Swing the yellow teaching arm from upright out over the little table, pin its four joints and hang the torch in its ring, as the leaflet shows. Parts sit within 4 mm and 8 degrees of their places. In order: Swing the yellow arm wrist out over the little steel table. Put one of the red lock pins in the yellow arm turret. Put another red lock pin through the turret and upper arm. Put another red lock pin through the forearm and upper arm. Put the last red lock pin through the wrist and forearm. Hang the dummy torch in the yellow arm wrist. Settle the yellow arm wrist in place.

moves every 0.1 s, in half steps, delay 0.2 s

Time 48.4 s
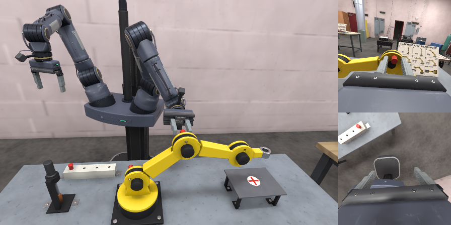C527 R371572435500600500402500520110e353498510 L515576370511499401401496489037e469510444

L426532517530502503500
L411538504535502502500
L409542503537500503500
L411544504539500504500e444486560
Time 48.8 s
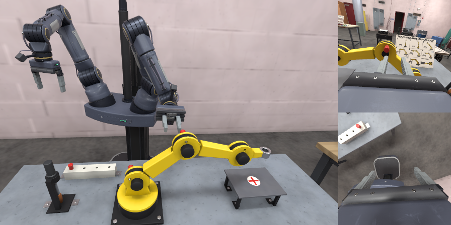C527 R371572435500600500402500520110e353498510 L506581376510513401401495489037e464506452

L411544504539502504500e449492555
L409542503539502504500e461494551
L411542504539502504500
L408542505539502504500
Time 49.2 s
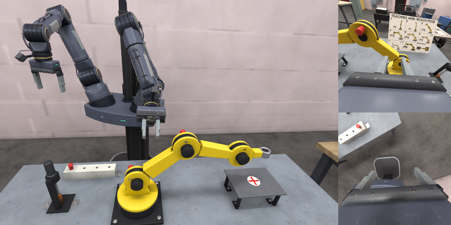C527 R370572435500600500402500520110e353498510 L485591377509542410401497489037e451503467

L410544506539500504500
L412542506539500504500
L410540508541502504500
L414538509539502504500
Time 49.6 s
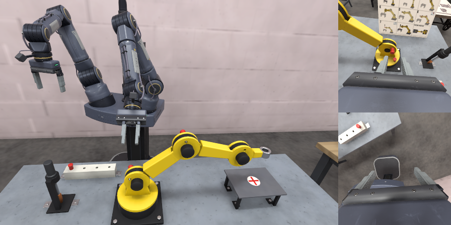C527 R370572435500600500402500520110e353498510 L465600377507565424401497488037e448502471

L412540508539502504500
L411542510539502504500
L407542509541502504500
L411540510539502504500
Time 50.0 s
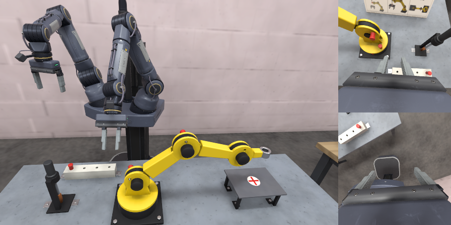C527 R370572435500600500402500520110e353498510 L447609379505583445401498489037e449504464

L411538510539502504500
L413536511539502504500
L412532508539502504500
L415532509536502505500
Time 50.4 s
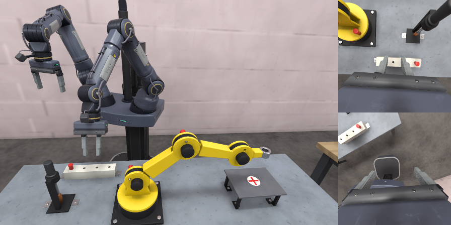C527 R370572435500600500402500520110e353498510 L428617380503595470401500489037e446512453

L424528510532502504500
L441522507524500503500
L463514503516500503500
L484506503
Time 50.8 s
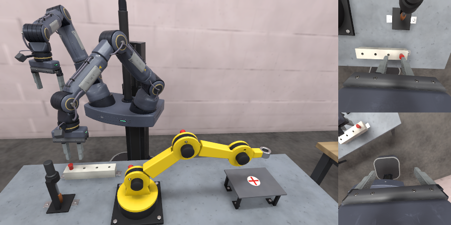C527 R370572435500600500402500520110e353498510 L410624382501600495400500490037e441523442

hold
hold
hold
hold
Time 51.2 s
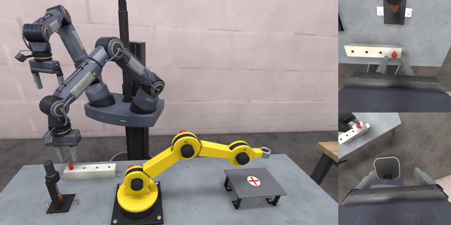C527 R370572435500600500402500520110e353498510 L407625382500600500400500490037e440525441

L502508501
L502520501
L502536501
L502544501
L502538501500502500500
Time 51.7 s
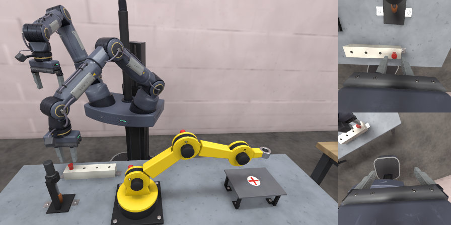C527 R370572435500600500402500520110e353498510 L407627382500600500400500490037e440526440

L502528501
hold
L502504501
hold
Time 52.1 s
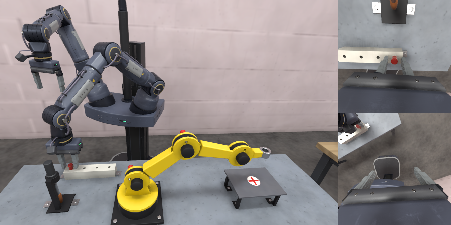C527 R370572435500600500402500520110e353498510 L407635382500600500400500491037e438530437

L501500503500500500464
L501498503
hold
hold
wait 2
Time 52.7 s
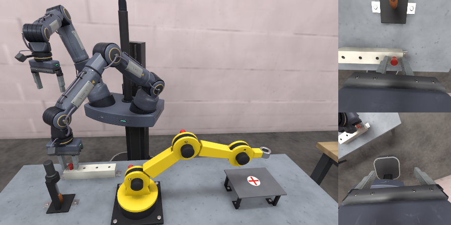C527 R370572435500600500402500520110e353498510 L407636382500600500400500491030e438530437

hold
hold
L502488501
L500470500
L502448501
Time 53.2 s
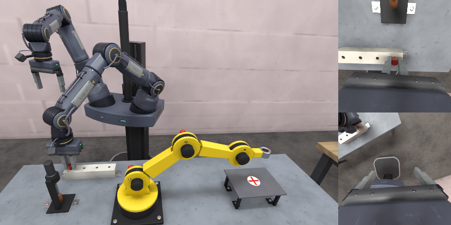C527 R370572435500600500402500520110e353498510 L407635382500600500400500491018e438530437

L506426500498500499500
L529426501492500500500
L566446502482498498500
L596466502473498498500
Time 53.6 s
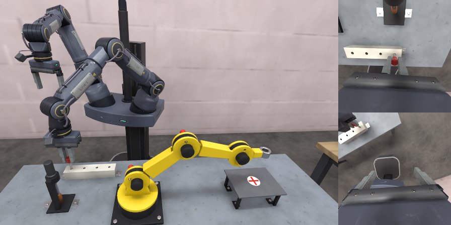C527 R370572435500600500402500520110e353498510 L409622381500600498400500491018e442523442

L611474501470498497500
L617476501468498496500
L621476502466498496500
L619474501466498496500
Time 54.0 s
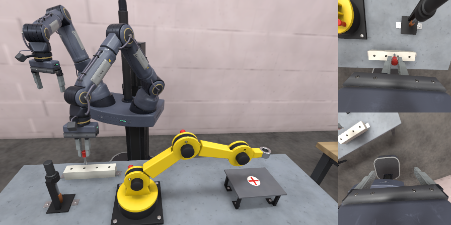C527 R370572435500600500402500520110e353498510 L430616381502597477401499490018e452510452

L615474500468498496500
L613474501468498496500
L615474502468498496500
L614474504468498496500
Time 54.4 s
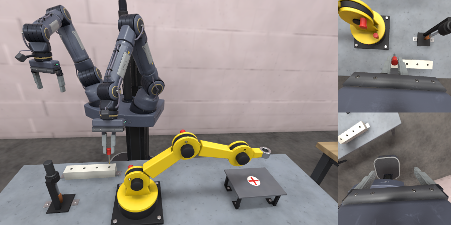C527 R370572435500600500402500520110e353498510 L452612381504590457401499489018e459503459

L616476503468496496500
L614476504468496496500
L611474505468498496500
L611474505466498496500
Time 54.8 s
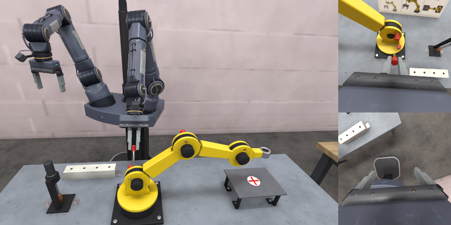C527 R370572435500600500402500520110e353498510 L478606382507576435401498488018e467499466

L612476503466498496500
L613476501468498496500
L616474503468498496500
L613472506468498496500
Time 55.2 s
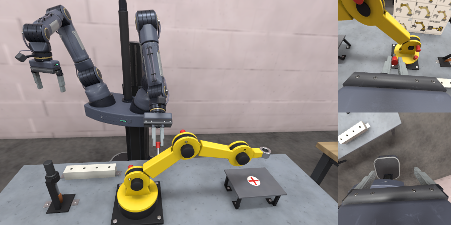C527 R370572435500600500402500520110e353498510 L502601382509559419401498487018e478499464

L615470506466498496500e552522460
L613470506465498498500e546532447
L613474508467498498500e548540440
L610474509468498496500e552546439
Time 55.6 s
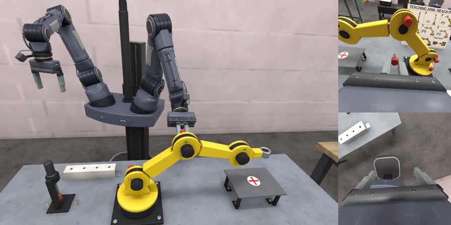C527 R371572435500600500402500520110e353498510 L526596383511538408401497487018e490503456

L608472508466498496500e556552442
L609470507465498498500e560558447
L606472508467498498500
L587476508473498498500
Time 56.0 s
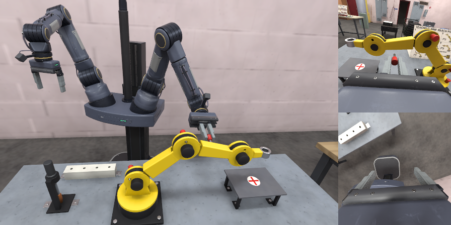C527 R371572435500600500402500520110e353497510 L546591384513518402401496486018e499511447

L560482508482498498500
L534488506490498499500
hold
hold
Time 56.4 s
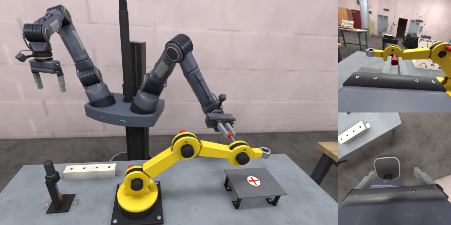C527 R371572435500600500402500520110e353498510 L563587385514501401401495486018e511522441

hold
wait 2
L499496502498500499500
hold
L500496500
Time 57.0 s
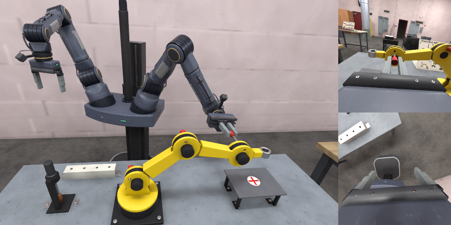C527 R371572435500600500402500520110e353498510 L563587385514500401401495486018e511522441

L499496496
L499494491498500499500
L499494489
L502496488498500499500
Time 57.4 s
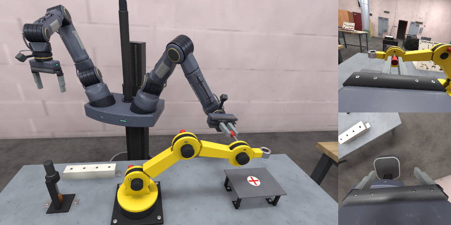C527 R371572435500600500402500520110e353498510 L563586384514500401401495486018e511522441

L502496486
L502496480
L501496475
L504496474
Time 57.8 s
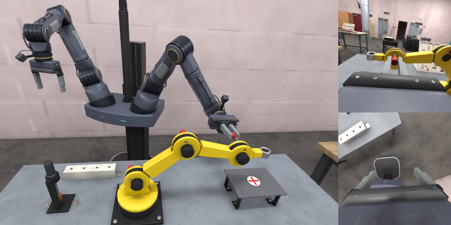C527 R371572435500600500402500520110e353498510 L564586380514499401401495486018e511522440

L504498474
L504498474
L503500476500500500500e494512486
L502498482
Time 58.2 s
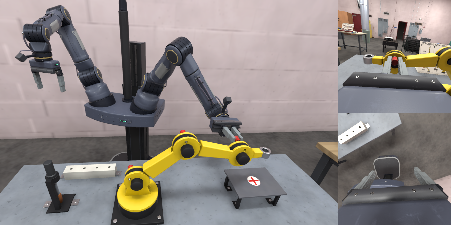C527 R371572435500600500402500520110e353498510 L565586374514499401401495486018e510524438

L500498487
hold
hold
hold
